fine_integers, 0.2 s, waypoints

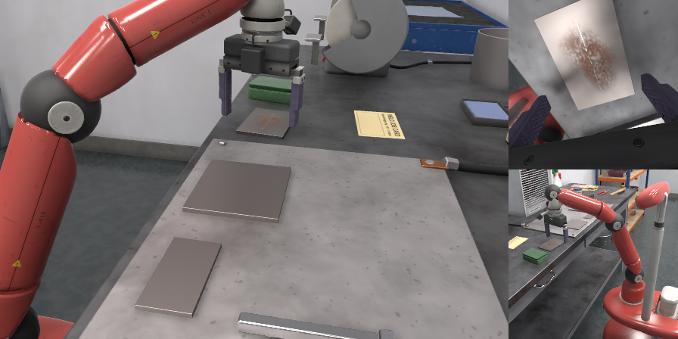R 412 279 931, 0 0 -100, 98 -21 0, 110. Camera 529 -441 1195, -15 88 -45, 98 18 3
41241,27881,93095,24436,19734,-45,11000

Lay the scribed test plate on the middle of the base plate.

41939,28343,92813,23731,20573,-66,11000
